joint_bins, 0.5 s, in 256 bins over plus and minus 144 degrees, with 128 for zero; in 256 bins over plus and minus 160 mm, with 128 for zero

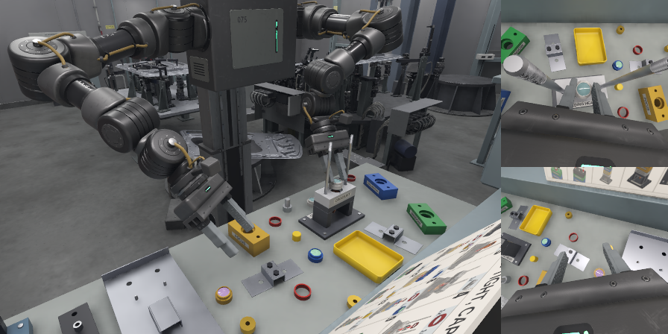R joints 71 72 -94 101 -25 -6 -99, 582 -431 157, 61 36 -71, 50 -86 0, 66. L joints 89 -5 -116 99 -59 -43 -9, 530 -74 139, 58 -20 -79, -34 -94 -1, 28. Torso joints 893. Base. Camera 953 -681 528, -71 54 -45, 61 79 -2

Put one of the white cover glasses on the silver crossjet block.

128 128 128 128 128 128 128 153 128 128 128 128 128 128 128 44 128 128 128 128
